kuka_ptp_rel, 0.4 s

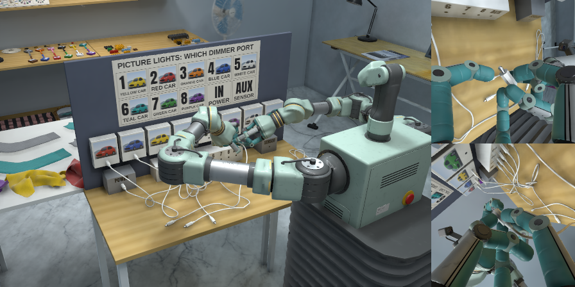R joints 83 25 -85 108 -126 39 79, 532 120 178, 32 83 -46, -91 15 -37, 19, tips 0 28 101, 7 1 146, -15 8 151. L joints 92 54 -88 109 -93 58 -29, 539 135 167, 30 -64 -71, 30 -64 71, 28, tips 0 23 133, 19 -10 132, -19 -11 132. Torso joints 282. Base. Camera -650 927 924, 76 -46 -47, -51 -86 0

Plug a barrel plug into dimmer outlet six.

R: GRIP(4.0)
L: PTP_REL {A1 -0.09, A2 -0.38, A3 0.16, A4 -1.73, A5 0.91, A6 0.48, A7 -1.84}
L: GRIP(28.4)
